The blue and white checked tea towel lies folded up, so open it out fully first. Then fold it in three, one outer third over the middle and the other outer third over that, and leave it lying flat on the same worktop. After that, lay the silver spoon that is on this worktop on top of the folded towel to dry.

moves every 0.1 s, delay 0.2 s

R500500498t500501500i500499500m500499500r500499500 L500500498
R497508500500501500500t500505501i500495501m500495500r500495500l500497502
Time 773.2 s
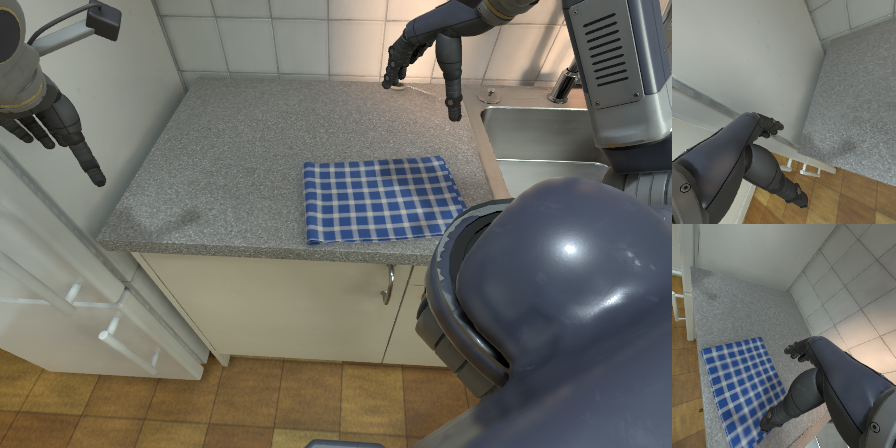C551 R531565362500600500433500575096t515488623i521606624m504606625r487607622l472604602e593571317 L415575341500600500567500425096t515512623i521394624m504394625r487393622l472396602e400557258

R493521503500503500500t500504501i500494501
R489533506500504500500t500505501m500495500r500495500l500497502 L500501499
R485540507501505500500t500506501i500497500m500500501l500497501
R484543507501506500500t500510502i500496501m500499500e494526495
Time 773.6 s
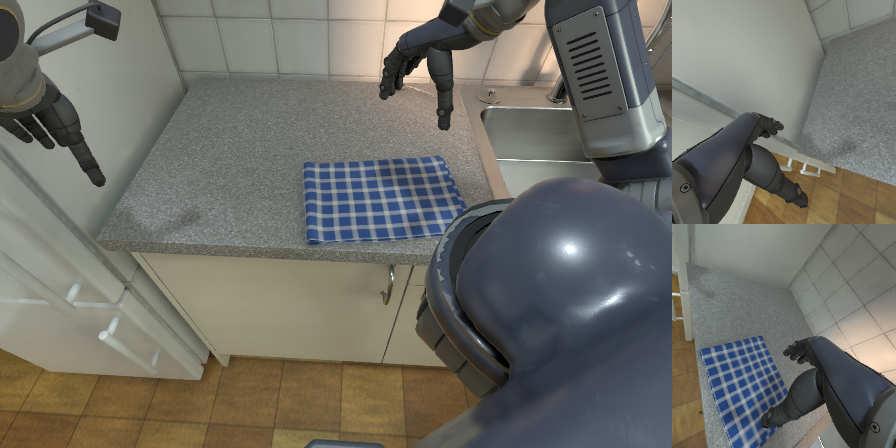C551 R529571363500600500436500576094t515492624i521600625m504602625r488602622l472602604e592574317 L415574341500600500567500425096t515512623i521394624m504394625r487393622l472396602e400557258

R484544507500507500500t500499500i500501500m500498500e494525494
R484545508500506500500t500497500e492526494
R484545508501506500500e490527494
R485543507501506500500e490526493
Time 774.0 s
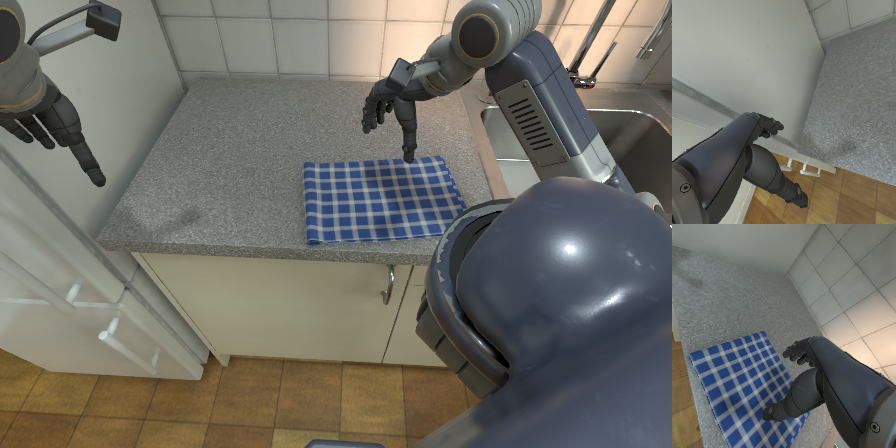C551 R523588367500600499442501581085t515499625i521597626m504600626r488600622l472599605e589586315 L415575341500600500567500425096t515512623i521394624m504394625r487393622l472396602e400557258

R487541507501506500500e490524492
R490537505501505501500e491520491
R493531503500504500500
R494526503500503500500
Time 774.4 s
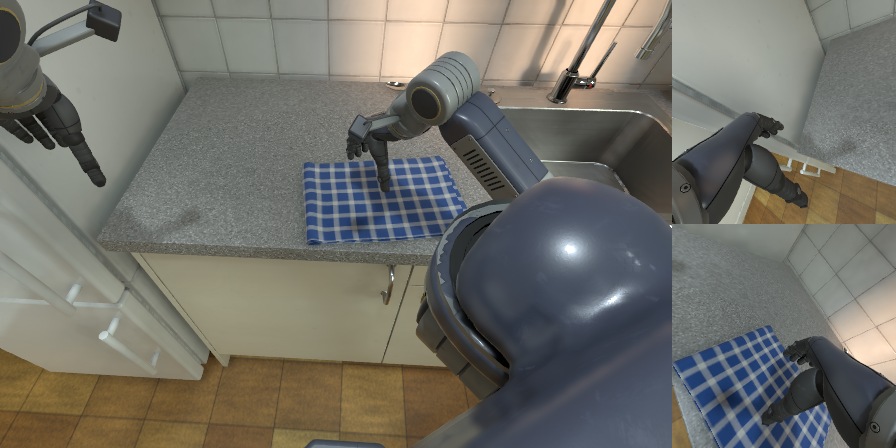C551 R515609371500600500450500587090t515494625i521600625m504599625r488600622l472599605e585597312 L415575341500600500567500425096t515512623i521394624m504394625r487393622l472396602e400557258

R495523503501503500500
R497517502
R499508500500501500500
hold
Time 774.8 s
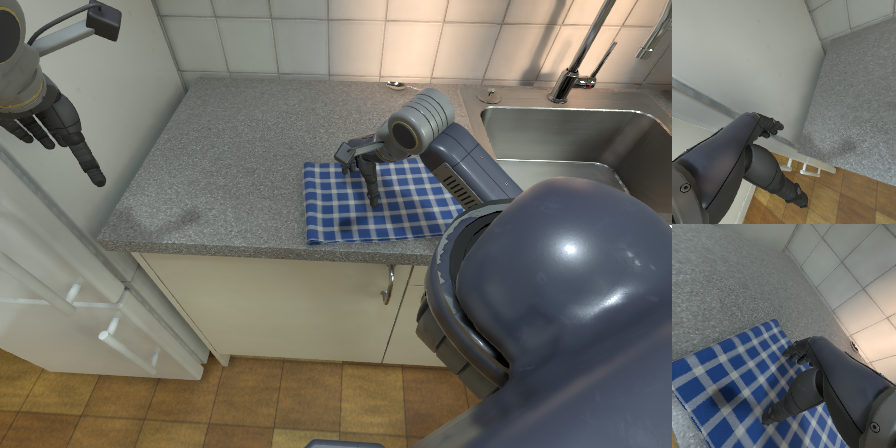C551 R513620373500600500455500589090t515494625i521600625m504599625r488600622l472599605e582604309 L415575341500600500567500425096t515512623i521394624m504394625r487393622l472396602e400557258

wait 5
R500503498
R500507498
R501509499
R501510499
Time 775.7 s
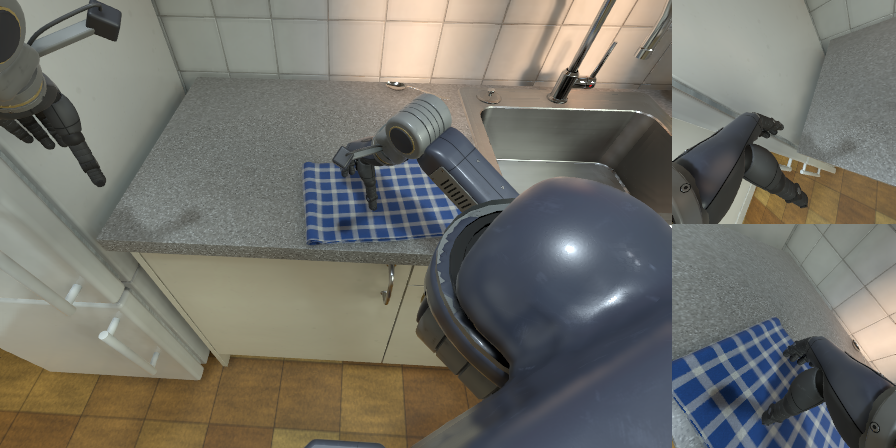C551 R512621373500600500455500589090t515494625i521600625m504599625r488600622l472599605e581605308 L415575341500600500567500425096t515512623i521394624m504394625r487393622l472396602e400557258

R500510499
R500509499
R500509499
R500509499
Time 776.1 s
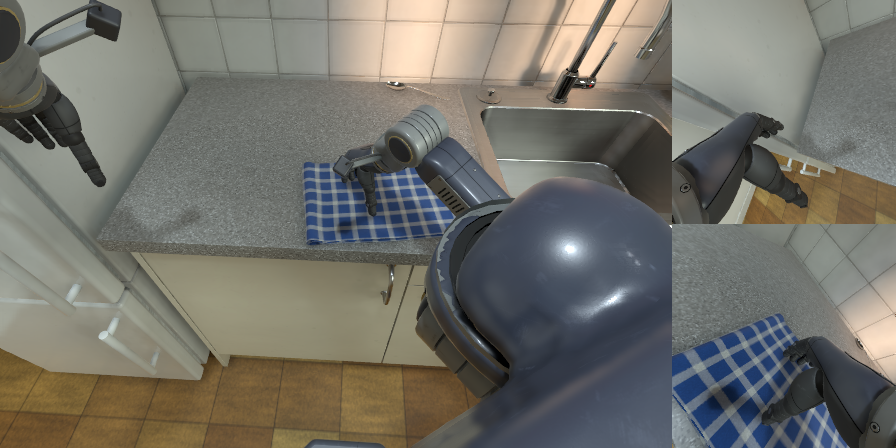C551 R513625373500600500455500589090t515494625i521600625m504599625r488600622l472599605e580607306 L415575341500600500567500425096t515512623i521394624m504394625r487393622l472396602e400557258

Rt500499500i500499500r500497500l500499501
Rt500504501i500497501m500499500r500494500l500496503
Rt500509502i500495501m500497500
Ri500495501
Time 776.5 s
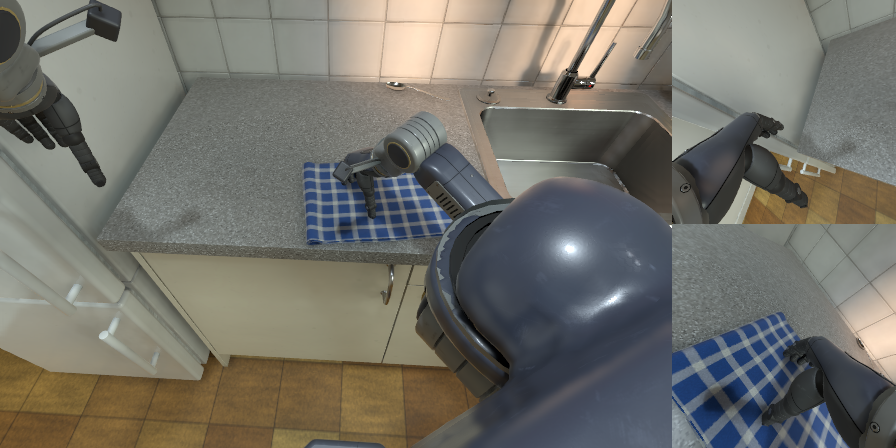C551 R512627373500600501455499589090t515494625i521600625m504599625r488599622l472599605e580609305 L415575341500600500567500425096t515512623i521394624m504394625r487393622l472396602e400557258

hold
Rr500499500
Rt501507501
Rt501506501i500498500
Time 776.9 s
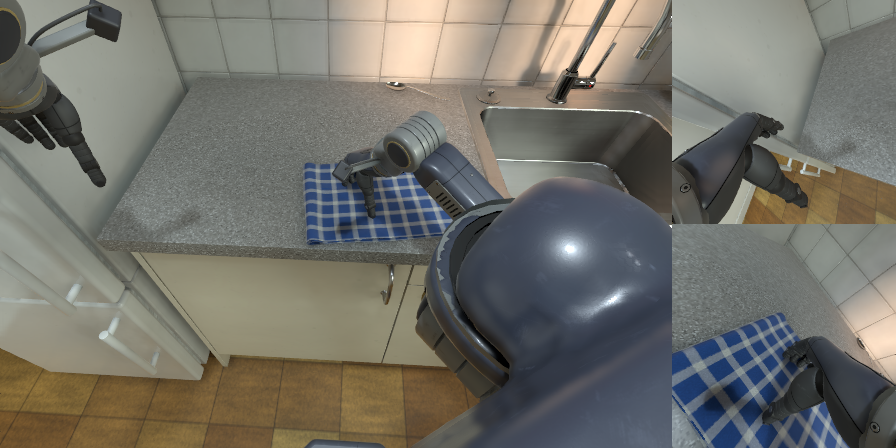C551 R512627373500600501455500589086t514495625i521597626m504597625r488594622l472593608e580608305 L415575341500600500567500425096t515512623i521394624m504394625r487393622l472396602e400557258

R497506500t501505501
R489506501500502500500t501504501r500499500l500501500
R482506502500503500500t501503500i500499500e492500512
R477506503499503501500t502502500e489499516
R474506503499504501500i500501500r500499500e486500518
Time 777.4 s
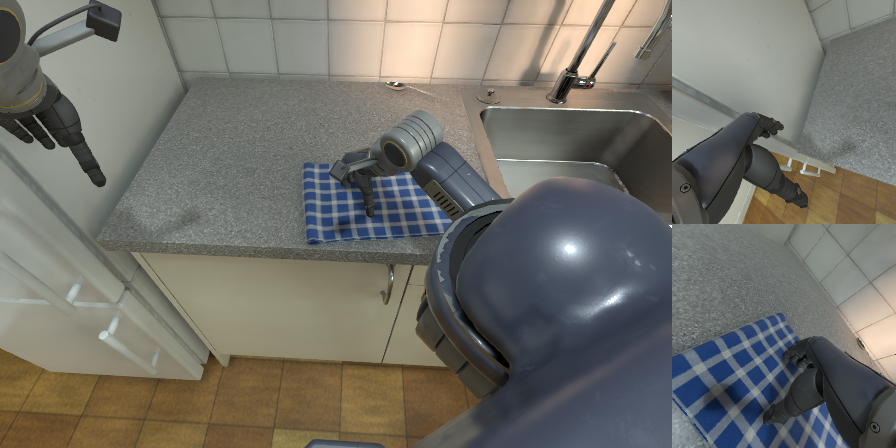C551 R511627374500600501456499590085t513495625i521596626m504596625r488594622l472593608e578608307 L415575341500600500567500425096t515512623i521394624m504394625r487393622l472396602e400557258

R472506503500504500500i501500500r500498500l500499501
R471506503500504500500
R471506504499505500500t503502501
R471506504499505500500
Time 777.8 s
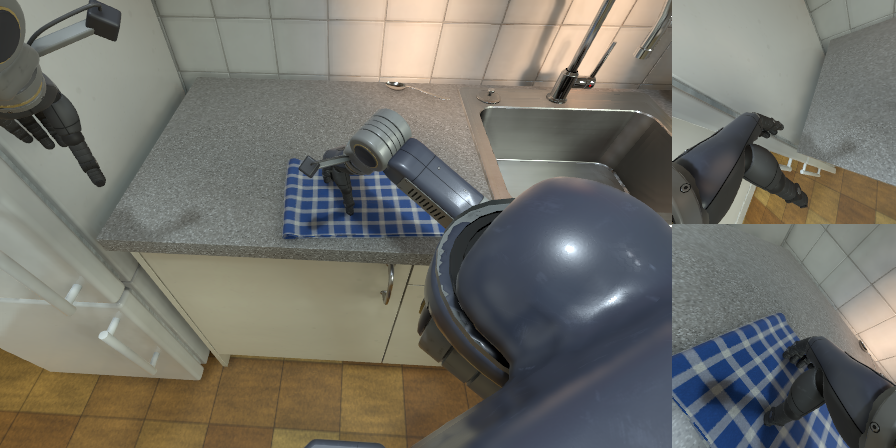C551 R500627376500600501461499592086t512494624i521596626m503596625r488592622l472594607e573607315 L415574341500600500567500425096t515512623i521394624m504394625r487393622l472396602e400557258

R471506503499504500500
R471506503499504500500
R472506503499504500500e479495517
R474506503499504500500
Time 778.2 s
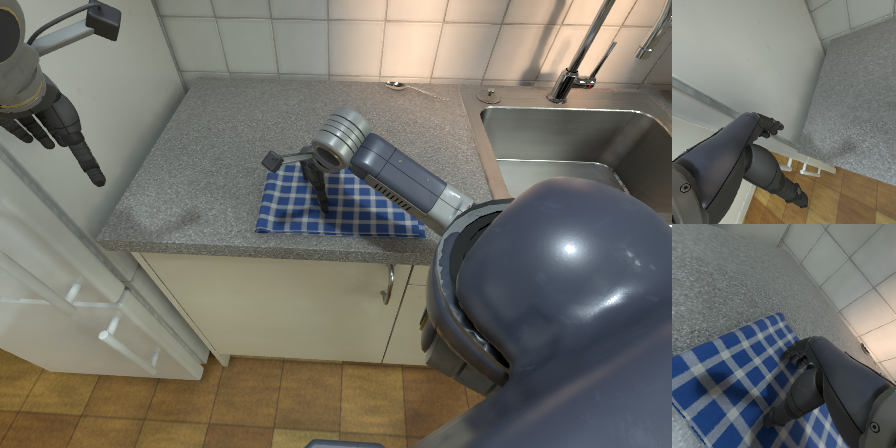C551 R488627378500600501468499595088t512493624i521596626m503596625r488591622l473591609e564606324 L415574341500600500567500425096t515512623i521394624m504394625r487393622l472396602e400557258

R477506502499504501500
R480506501499503501500
R482506501499502500500
R486504501499502500500
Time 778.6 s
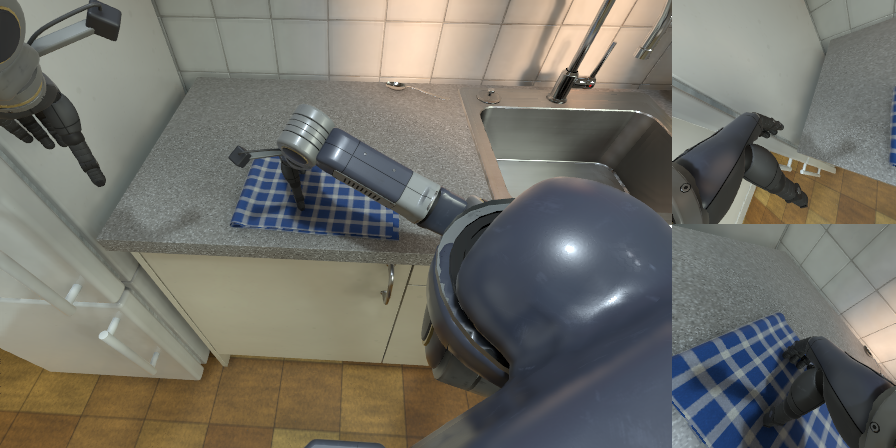C551 R478627380500600501474499596087t513493624i521596626m503596625r488591622l472591609e555604331 L415574341500600500567500425096t515512623i521394624m504394625r487393622l472396602e400557258

R493502500
R497497499
R499489498
R500480498t501501500
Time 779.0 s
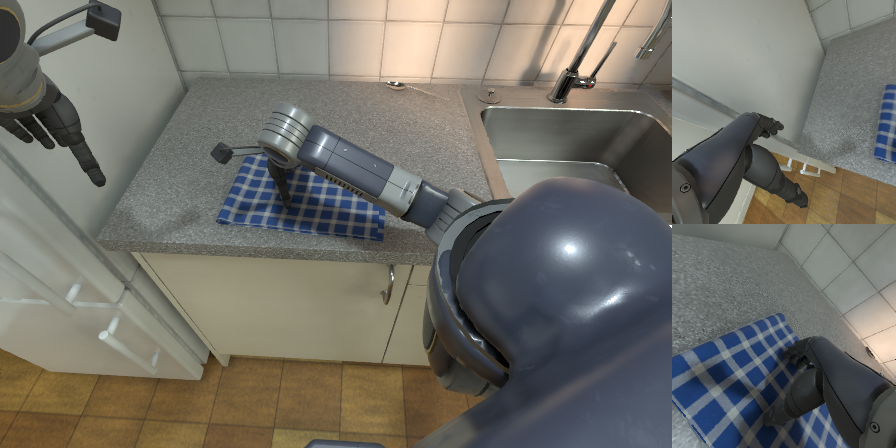C551 R472627380500600500476500597087t513494624i521596626m504596625r488591622l472591608e550603333 L415575341500600500567500425096t515512623i521394624m504394625r487393622l472396602e400557258

R501475499t500499499i500503499m500503500r500509500l500507497e498486510
R500481499e499487508
R500491499i499503500l500507497
Rt500499500
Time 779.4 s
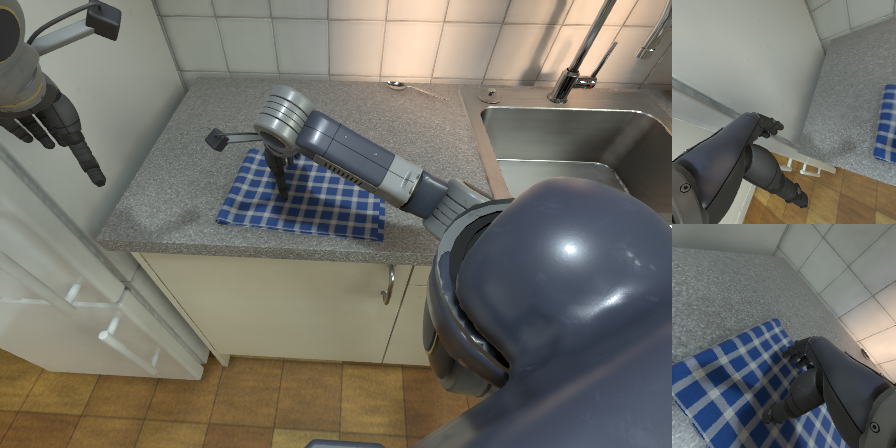C551 R472619380500600500476500597085t515496625i522596626m504597625r488593622l472592608e549599336 L415574341500600500567500425096t515512623i521394624m504394625r487393622l472396602e400557258

hold
hold
hold
hold
R500501499
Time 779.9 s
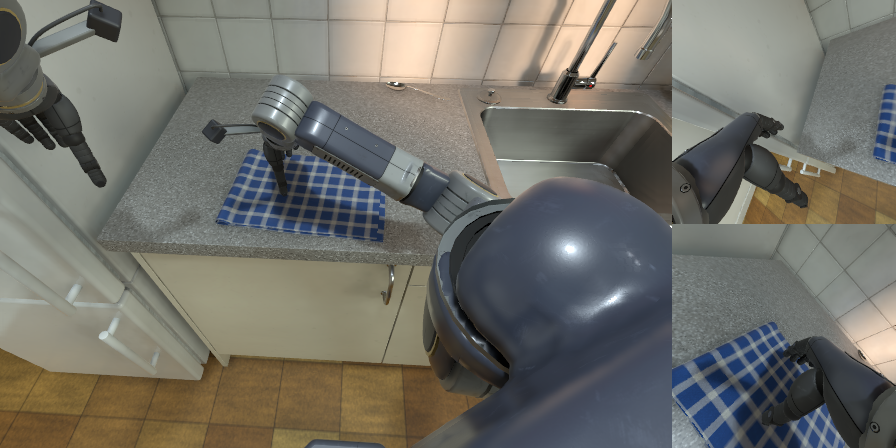C551 R472617380500600500476500597089t515494624i521599626m504599625r488600622l472599605e549597337 L415575341500600500567500425096t515512623i521394624m504394625r487393622l472396602e400557257

hold
R501501499
R501501499
hold
R502501498500499500500t500505500i500496500m500495500r500496500l500497502 L502501499500501500500t500496501i500504501m500504500r500504500l500503502
R509501492500493500500t500512500i500489500m500487500r500488500l500490504 L508506502500504500500t500489501i500512501m500512500r500512500l500509505
R518500486500486500500t500512500i500489500r500488500 L516512504500508500500i500512501m500512500r500512500
R522500484501483500500t500511500i501490500m500488500r500488500l500492502 L520514505500510500500t500487500i500512500m500512500r500512500l501509504
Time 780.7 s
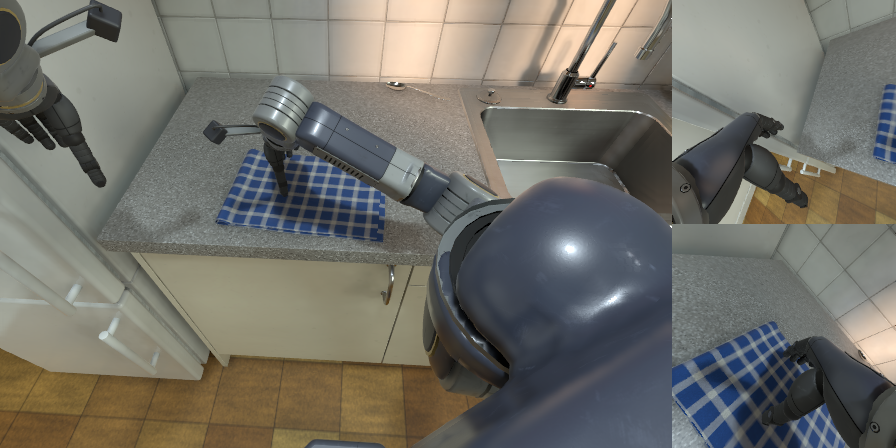C551 R473618380500600500476500597088t515495624i521598626m504598625r488599622l472599605e549598336 L415575341500600500566500425096t515511623i521395625m504394625r487394622l472396603e400557257

R523501483500483500500t500511500i500489500m500488500r500488500l500488501 L520514505501510500500t500488500i500511500m500512500r500512500l501510503
R522501483500483500500t500510500i500489500m500495500r500490500l500494500e528506481 L518515506501510500500t500487500i500511500m500512500r500512500l501510502
R521500483500483500500t500503500i500496500m500495500r500495500l500495500 L518515506500511500500t500487500i500511500m500512500r500512500l500513501
R522500484500484500500t500503500i500496500m500497500r500497500l500497500 L519514505500511500500t500495500i500501500m500501500r500505500l500505500
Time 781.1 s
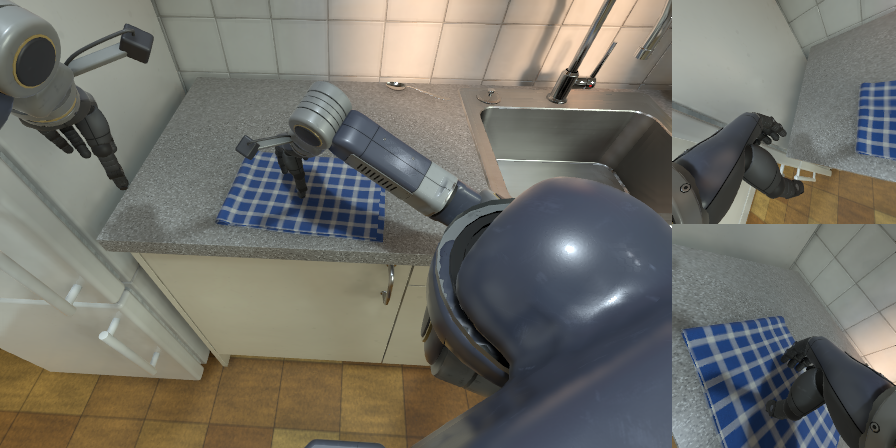C551 R481618374500600500454500589058t515510625i521584626m504582625r488584622l472586609e560602329 L423580343500600500556500417070t515496624i521411626m504410625r488410622l473408608e401561259

R522501484500484500500t500500499m500499500 L519514505500510500500t501485498i500506499m500503499r500505500l500504500
R522502483499483500500t500509499i500493499m500498500 L519514505500510500500t500497500i500504500m500504500r500503500l500502500
R522502484499483500500t500502500i500498500m500499500 L519514506501510500500t500495500m500503500e504506503
R522503484500483500500t500509499i500496499m500496499 L523517506501512500500t501485497i500511499m500507499e505506504
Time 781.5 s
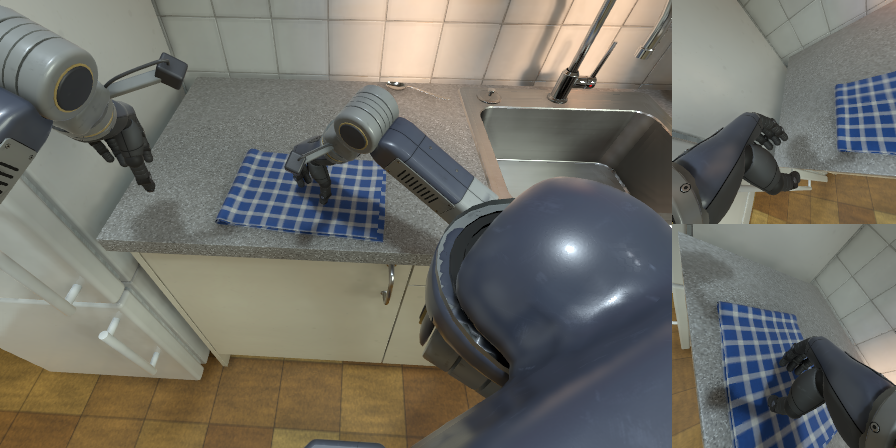C551 R490617368500600501436499577047t515515625i521578626m504577625r488578622l472580609e571604320 L430585346500600500543500410052t515485624i521419626m504418625r488420622l473419609e403565260

R522505484500483500500t500498500i500503500m500500501 L528520507500514500500t500502500i500501500m500502500
R522506485500483499500m500501500e515501478 L532521508500515499500i500498500
R522507485500484499500e513500480 L532521508500515499500t499511502
R519506486500486500500 L528519506501514500500
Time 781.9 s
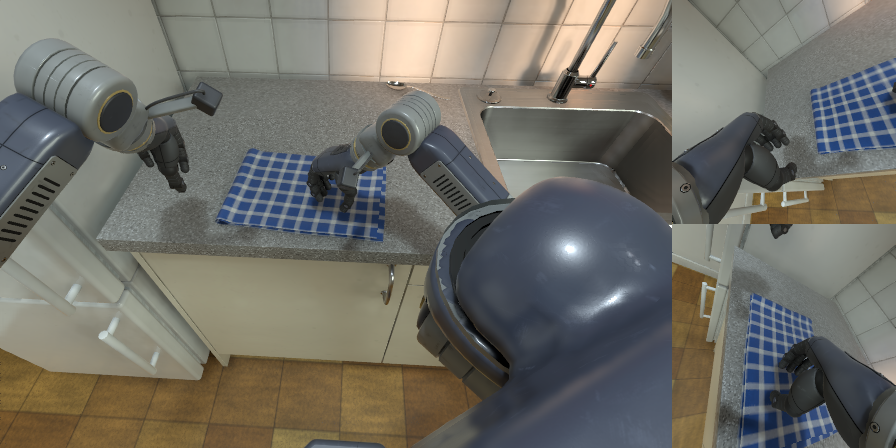C551 R500618360499600500416499555037t515522624i521573625m504575625r488577622l472579609e578606310 L441593350499600500524500403030t516472623i521429625m504425624r488423622l473421609e406568262

R516506488500487500500 L524517505501512500500
R515505490500489500500 L521515505500510500500
R514505491499491500500 L519513504500509500500
R508503494500494500500 L512507501501506500500
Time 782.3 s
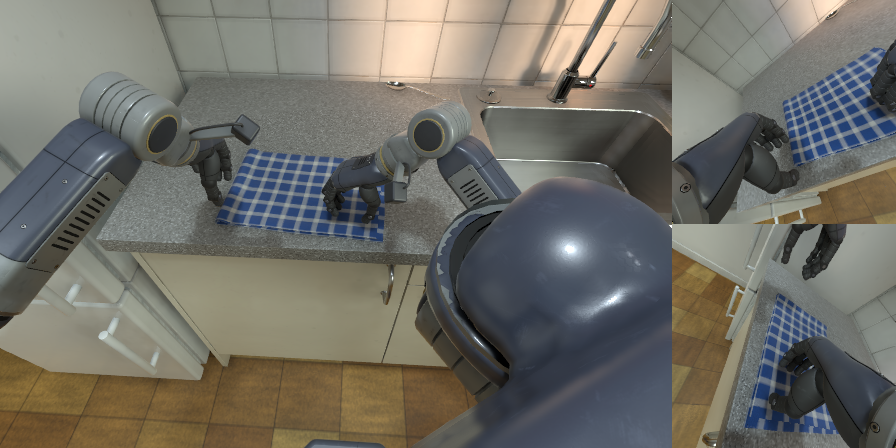C551 R508621355499600501407499537043t515518624i521576625m504577625r488577622l472579609e582607301 L452601353500600500505500400044t515483625i521424625m504424625r488423622l473421609e411573265

L504503499
hold
R500501499 L499500499
hold
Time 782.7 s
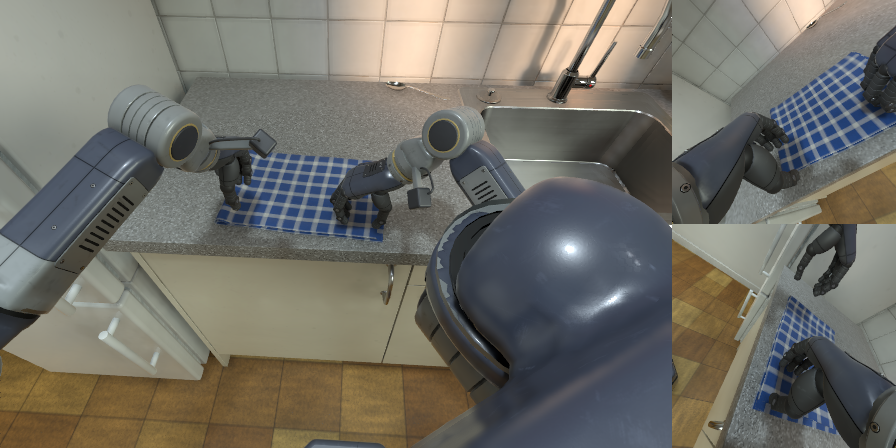C551 R512622352499600501403499526043t515518624i521576625m504577625r488577622l472579609e583608298 L459605355500600500494500400044t515483625i521424625m504424625r488423622l473421609e413575266

R500504499
R499508499
R499509499
R499508500
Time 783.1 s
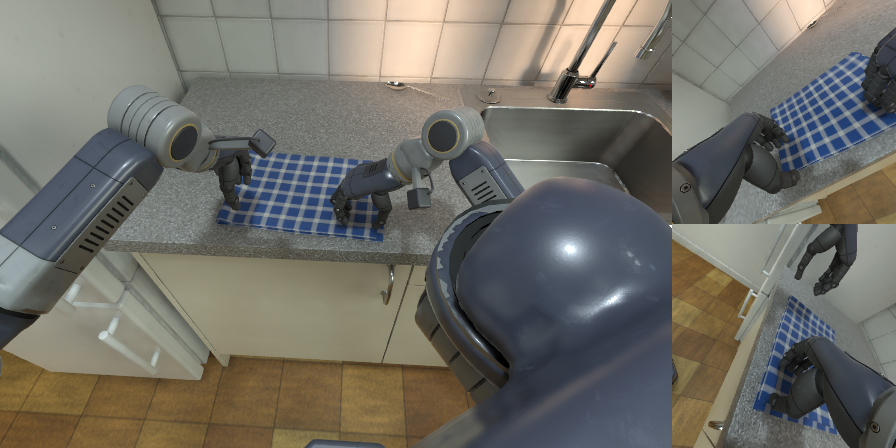C551 R512623353500600501403499526043t515518624i521576625m504577625r488577622l472579609e583608298 L459605355500600500494500400044t515483625i521424625m504424625r488423622l473421609e413575266

R500505500
R500502499
hold
hold
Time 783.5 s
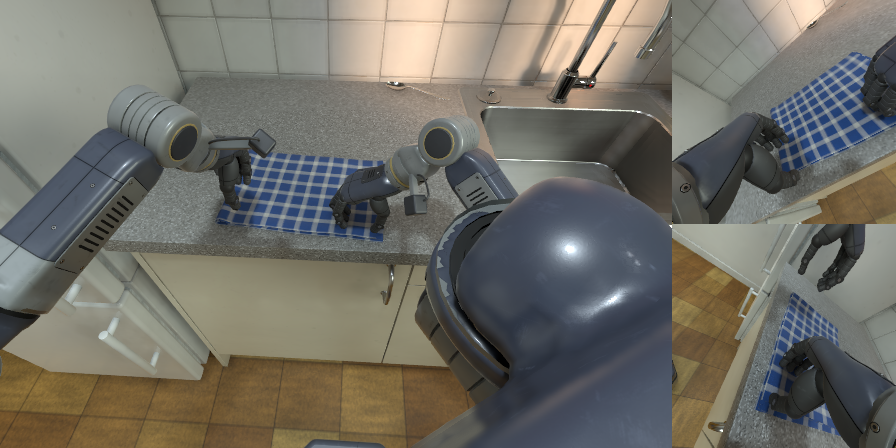C551 R512626353500600501403499526043t515518624i521576625m504577625r488577622l472579609e582610297 L459605355500600500494500400044t515483625i521424625m504424625r488423622l473421609e413575266

Rt500504500i500495500m500496500r500495500l500496500
hold
Rm500496500r500495500l500496500
Rt500503500i500495500m500496500r500495500l500495500
Rt500503500m500496500r500495500
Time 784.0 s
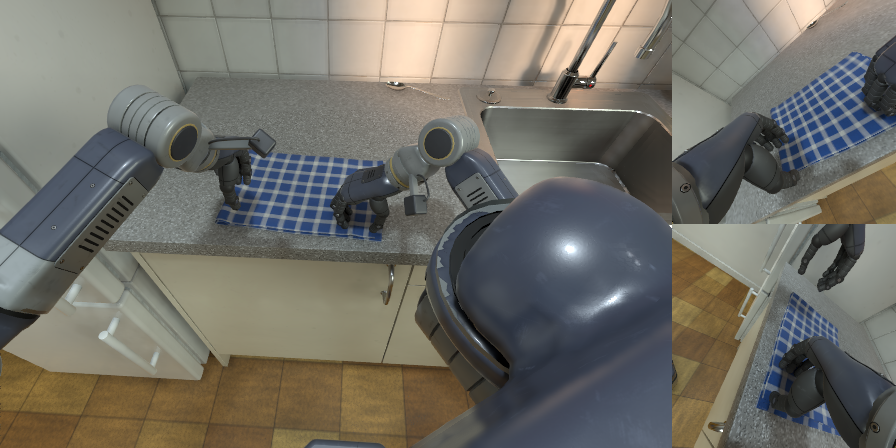C551 R512626353499600501403499526037t515521624i521573625m504573625r488573622l472575609e582610297 L459605355500600500494500400044t515483625i521424625m504424625r488423622l473421609e413575266

Ri500495500m500496500r500495500l500495500
Rt500503500i500495500m500496500r500495500l500495500
Rt500503500i500495500m500496500r500495500l500495500
Rt500504500i500494500m500496500r500495500l500494500
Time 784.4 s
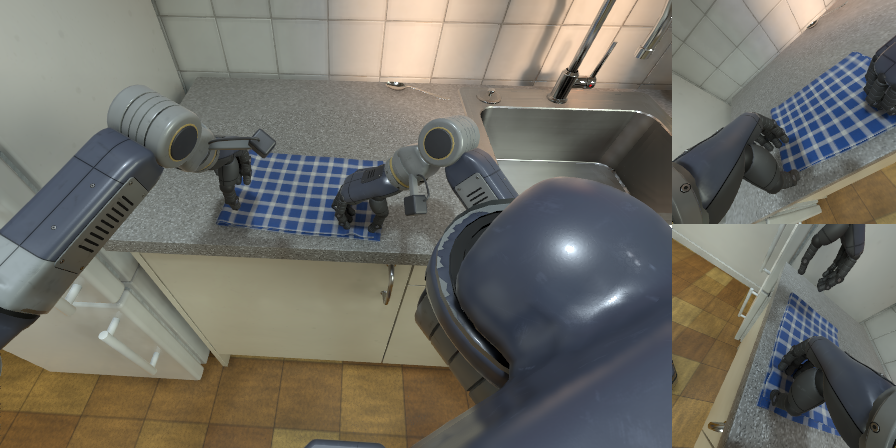C551 R512626353499600501403499526031t515523624i521569625m504569625r488567622l472570609e582610297 L459605355500600500494500400044t515483625i521424625m504424625r488423622l473421609e413575266

Ri500494499m500496500r500495500l500494500
Rt500504500i500493499m500496500r500495500l500494500
Rt500504500i500493499m500496500r500495500l500494500
Rt500505500i500495500m500496500r500495500l500494500
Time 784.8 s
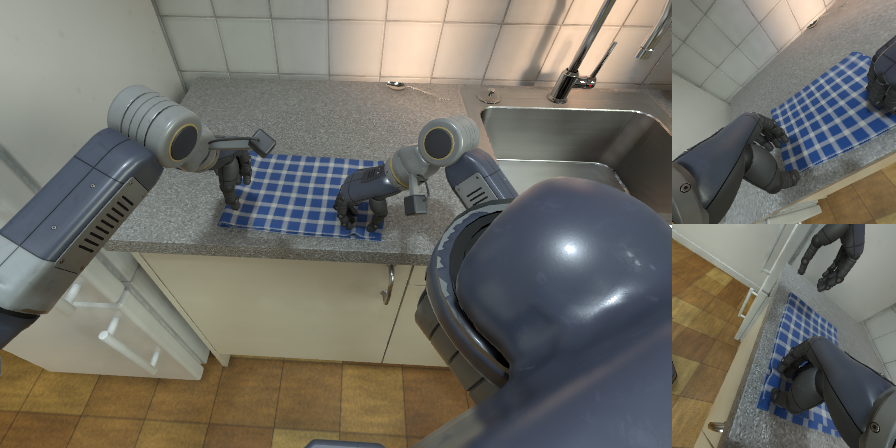C551 R512626353499600501403499526024t515525624i521565626m504564625r488561622l472564609e582610297 L459605355500600500494500400044t515483625i521424625m504424625r488423622l473421609e413575266

Rt500505500i500495500m500496500r500495500l501494500
Rt500506500i500494500m500495500r500495500l501494500
Rt500507500i500493499m500495500r500494500l500494500
Rt500506500i500492499m500495500r500494500l500494500
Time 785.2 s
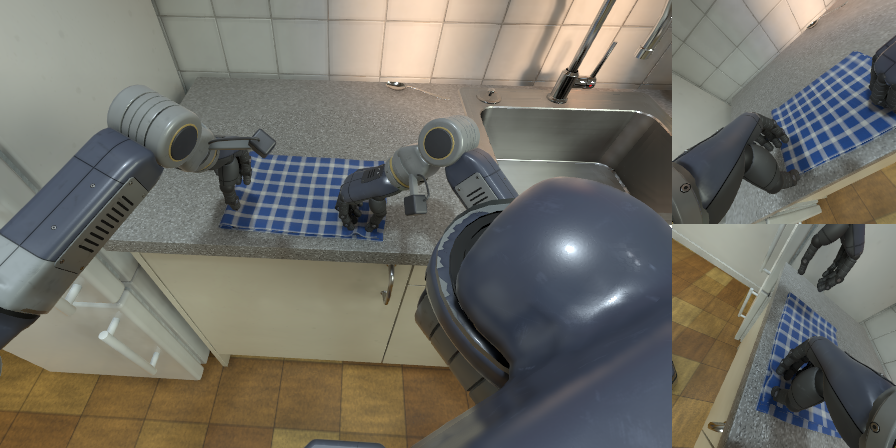C551 R512626353499600501403499526016t515529625i521561626m504559625r488554622l472555610e582610297 L459605355500600500494500400044t515483625i521424625m504424625r488423622l473421609e413575266

Rt500506500i500493499m500495500r500495500
Rt500507499i500494499m500495500
Rt500507499i500494499m500495500
Rt500507499i500495499m500495500
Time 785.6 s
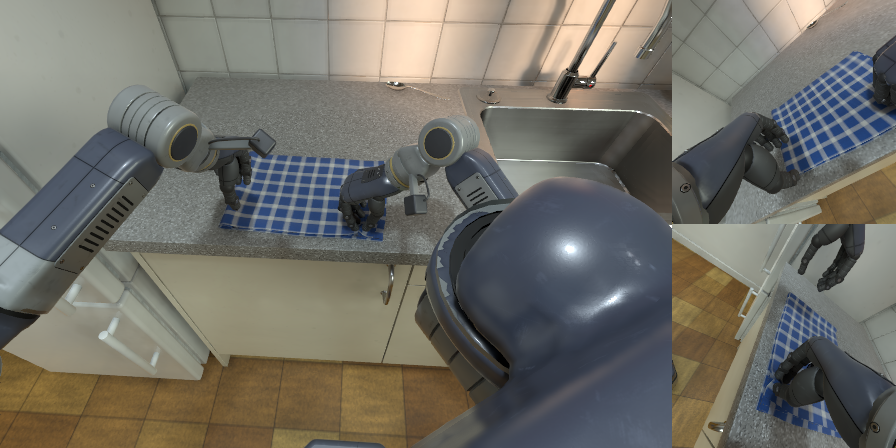C551 R512626353500600501403499526003t515535625i521553626m504553625r488548622l472549610e582610297 L459605355500600500494500400044t515483625i521424625m504424625r488423622l473421609e413575266

Rt500506500m500496500
Rt500507500
Rt501510497i499494498m500497499
Rt502523490i498488495m501493496
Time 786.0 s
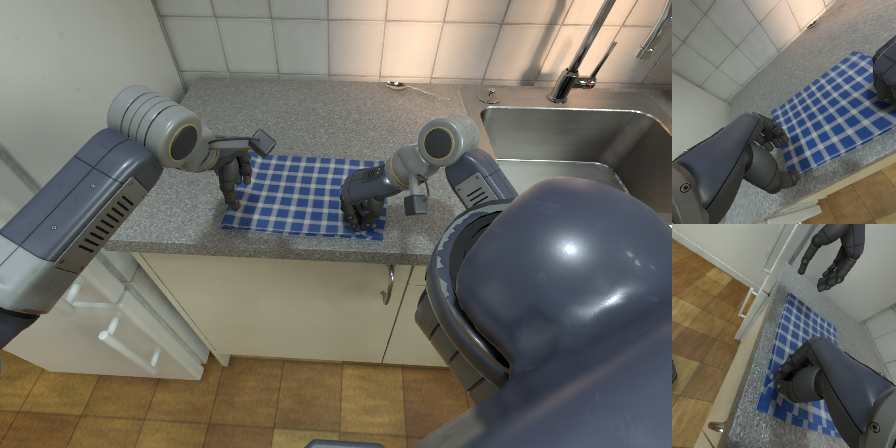C551 R512626353500600501403499526000t515539625i522550625m504548626r488547622l472549610e582610297 L459605355500600500494500400044t515483625i521424625m504424625r488423622l473421609e413575266

Rt504534482i497482491m501490494
Rt506534481i497480490m502489494
hold
Rt506529484m503491495
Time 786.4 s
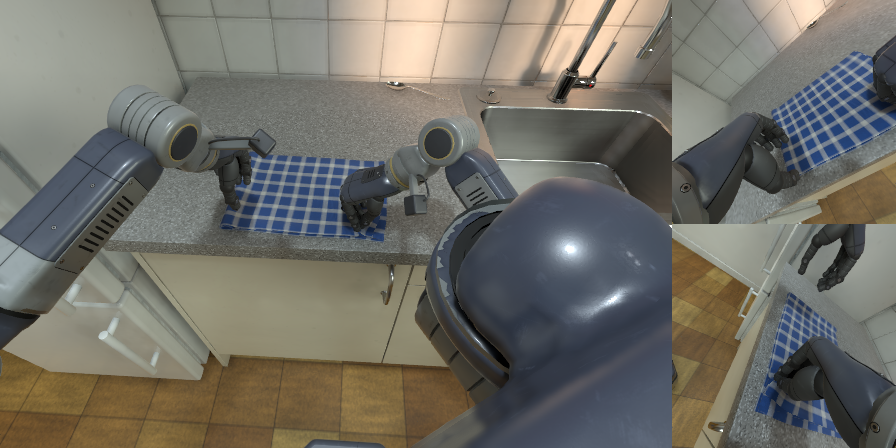C551 R512626353500600500403499526000t513545623i521549625m503547625r488547622l472549610e582610297 L459605355500600500494500400044t515483625i521424625m504424625r488423622l473421609e413575266

hold
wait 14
R500494501
R500486504
R501483506e506486515
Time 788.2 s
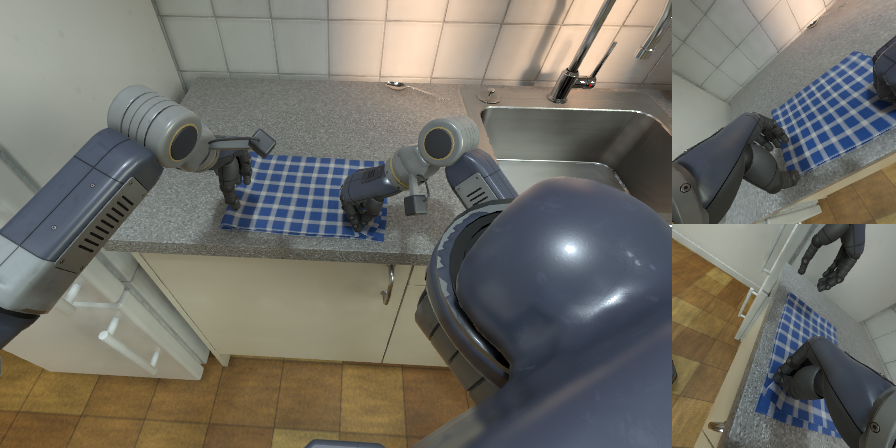C551 R512626353500600501403499526000t513549622i522548625m502546625r488547622l472549610e582610297 L459605355500600500494500400044t515483625i521424625m504424625r488423622l473421609e413575266

R501485506
R500491503
R500497499
R500500499500500500500t502493503i499503501m502504500r500504500l500504500
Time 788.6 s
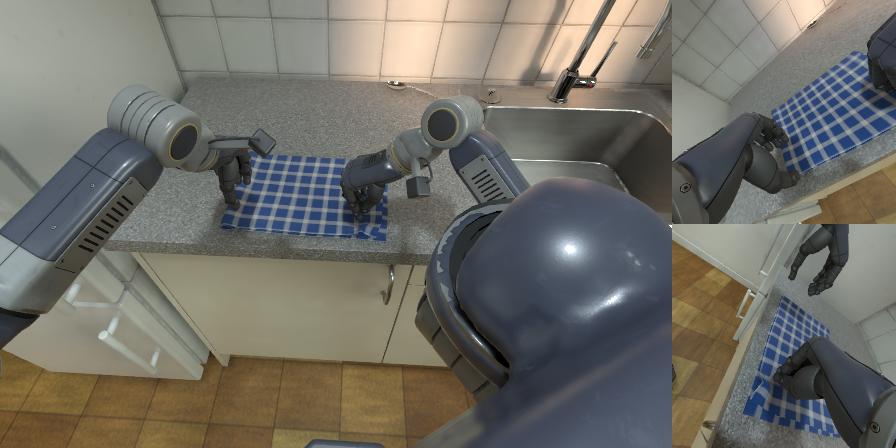C551 R512619356500600500403500526000t513549622i522548625m502546625r488547622l472549610e584605302 L459605355500600500494500400044t515483625i521424625m504424625r488423622l473421609e413575266

R500500499
Rt502494502
Rt501502498i499495498m500500499
Rt501503498
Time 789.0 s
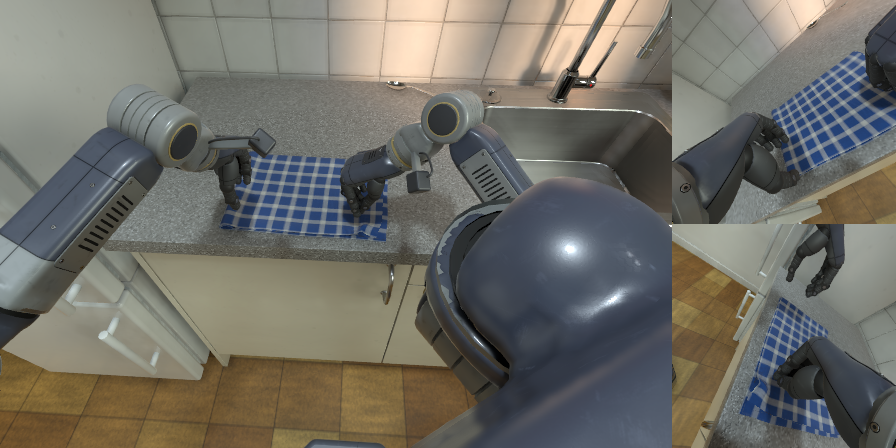C551 R512619356500600500403500526000t514547623i522552626m504549625r488550622l473551609e584604303 L459605355500600500494500400044t515483625i521424625m504424625r488423622l473421609e413575266

Rt501501499i500496498m499500500
Rt501498500i500498499m499501500
Rt501497500m499502501l500501500
Rt500491501i501504501m499507501r499506500l499506500
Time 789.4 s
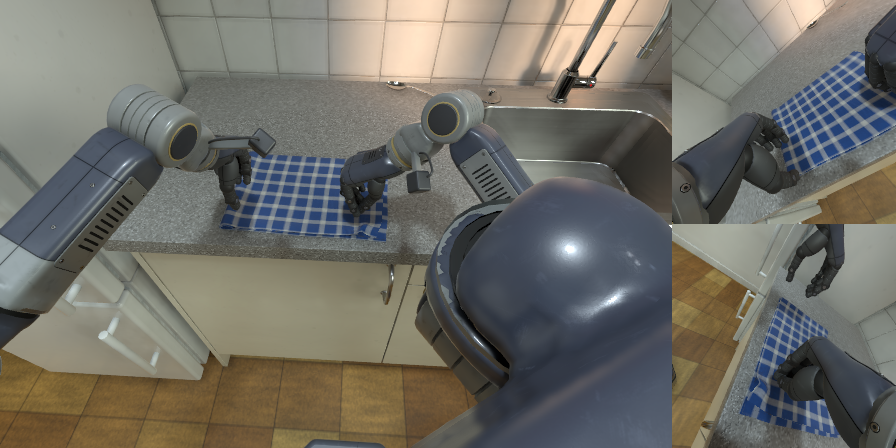C551 R512618356500600500403500526000t514548622i522552626m503549625r488551622l472552610e584604303 L459605355500600500494500400044t515483625i521424625m504424625r488423622l473421609e413575266

Rt500480502i501515502m499520504r499514501l499514501
Rt500473501i501521501m500522501r500517500l500517500
Rt500479501i500519500m500519500r501517500l501516500
Rt501488500i499511499m501509498r501511499l501510499
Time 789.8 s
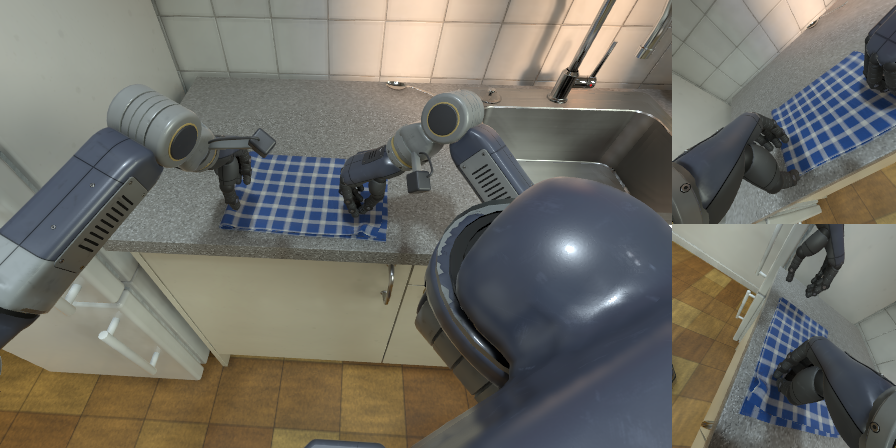C551 R512619356500600500403500526002t514539623i523556627m502557626r487557622l471558610e584604303 L459605355500600500494500400044t515483625i521424625m504424625r488423622l473421609e413575266

Rt501496500i498504499l501506499
Rt501499500
Rt500500501m501500500
Rt500501501
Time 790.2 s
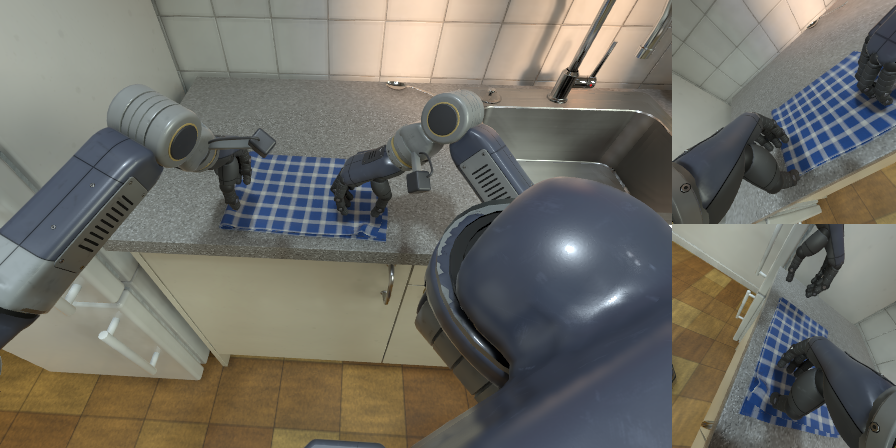C551 R512619356500600500403500526040t514519623i523574626m503574626r488573622l472574610e584604303 L459605355500600500494500400044t515483625i521424625m504424625r488423622l473421609e413575266

Rt501501501i499499500m501499500
Rt501501500
Ri500499499
hold
R501501498
R501503496500499500500
R502506493500497500500
